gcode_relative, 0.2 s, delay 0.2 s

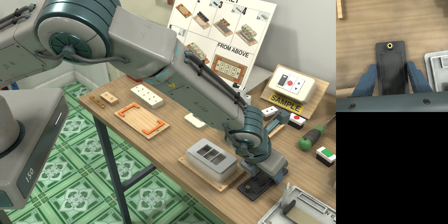R 713 12 22, 35 28 -89, 66 -75 2, 49. Camera 551 -530 636, -10 79 -61, 99 5 -9

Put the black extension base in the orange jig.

G91 G1 X-9.7 Y-2.1 Z43.8 A-1.8 B0.5 C5.5 S42.6
